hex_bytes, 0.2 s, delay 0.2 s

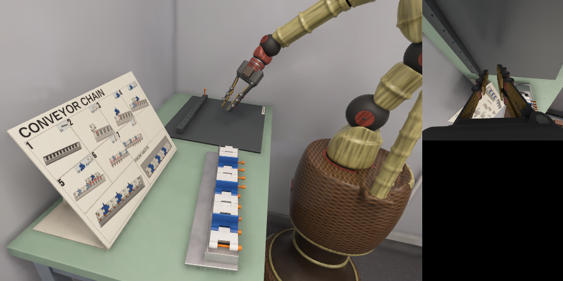R 90 373 926, -53 80 -28, 79 36 -49, 22. Camera 485, 3 51 86, 100 -6 0

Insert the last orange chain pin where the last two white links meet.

9795987C69C4714AD7D4C
